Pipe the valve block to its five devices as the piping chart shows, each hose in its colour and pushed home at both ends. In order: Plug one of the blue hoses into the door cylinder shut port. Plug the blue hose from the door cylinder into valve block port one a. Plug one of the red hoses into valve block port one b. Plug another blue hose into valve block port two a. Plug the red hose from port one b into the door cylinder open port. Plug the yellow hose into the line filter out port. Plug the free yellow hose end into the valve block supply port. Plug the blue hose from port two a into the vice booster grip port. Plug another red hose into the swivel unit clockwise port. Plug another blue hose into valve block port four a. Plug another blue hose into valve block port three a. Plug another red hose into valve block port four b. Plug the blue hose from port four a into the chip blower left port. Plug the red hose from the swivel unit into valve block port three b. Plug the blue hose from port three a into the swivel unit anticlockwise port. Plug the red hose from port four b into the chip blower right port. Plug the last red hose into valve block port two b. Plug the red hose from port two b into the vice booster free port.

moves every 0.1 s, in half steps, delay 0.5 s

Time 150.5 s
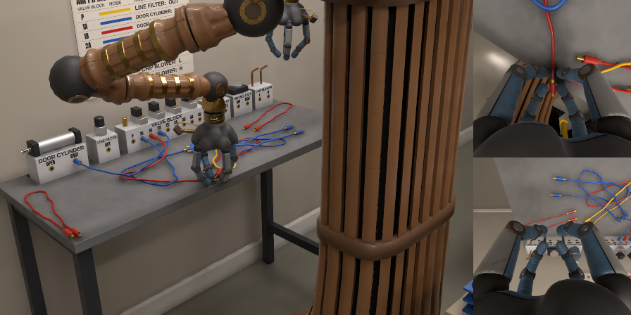C524 R539624758492599507400492504033t500474678i526500679m500526679r474500679e636602739 L478688645496600502443496582033t500526679i526500678m500473679r475501678e405590578

Lt500495500i495500500m500506500r503499501
Lt500495500i495500500m500503500r498499501
Lt500495500i495500500m499500499
Lt500495500i495500500
Lt500495500i495500500
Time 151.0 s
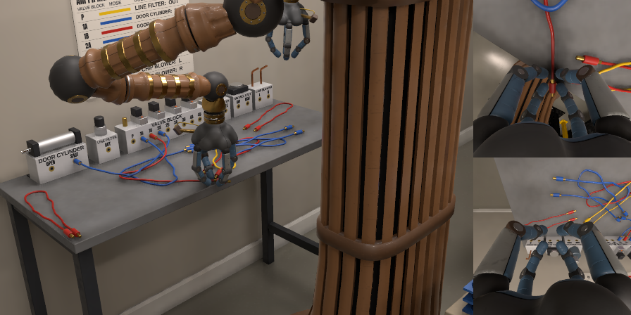C524 R539623758492599507400492504033t500474678i526500679m500526679r474500679e636602739 L478688645495600502443496582026t500522679i524500679m500477679r477501678e405590578

Lt500495500i495500500r498500501
Lt500494500i495501500
Lt500493499i494501500
Lt500492499i493501499
Lt500491495i490501494m500508496r507500497
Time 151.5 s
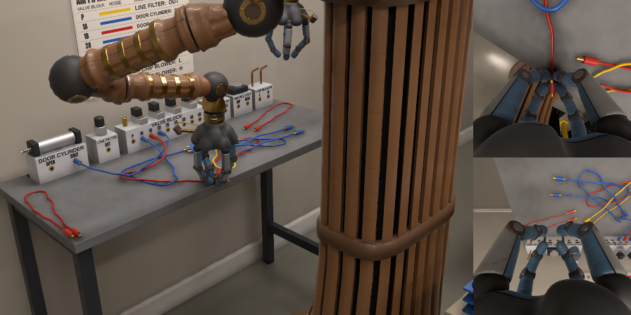C524 R539623758492599507400492504033t500474678i526500679m500526679r474500679e636602739 L478688645495600502443496582019t500515679i516500679m500477679r477500678e405590578

Lt500480488i474502483m500524487r523500488
Lt500471480i461502471m500536477r535500478
L502498492t500470478i458503468m499536475r533499477
L502486492i459503468
L499468496t500472480i462503471m497530479r525496482
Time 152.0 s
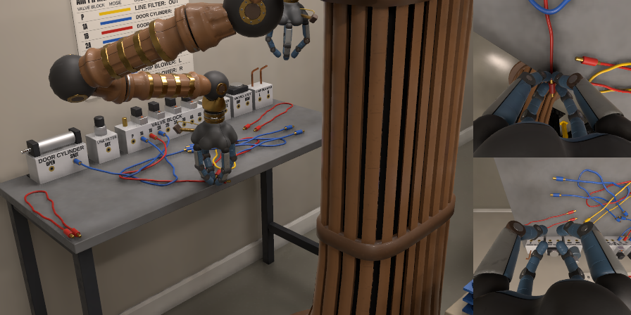C524 R539623758492599508400492504033t500474678i526500679m500526679r474500679e636602739 L478687645494600502443495582015t500511682i514498681m500477679r476500679e405590578

L499456498t500479486i469503479m497519488r516498490
L500458500t500485491i477503486m497511494r508498495
L500468500i478503487m497510495r507498496
L501482498t500485491
L501494498
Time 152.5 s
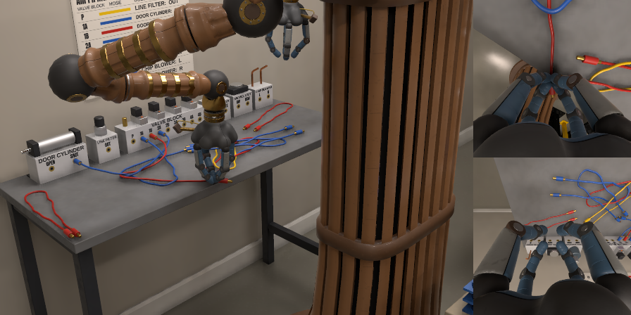C524 R539623758492599507400492504033t500474678i526500679m500526679r474500679e636602739 L478685644495600501443496582000t500508679i512497679m503488674r489502673e405590578

hold
hold
L487500496499492498500
L472498496500480494500
L458496494500470492500
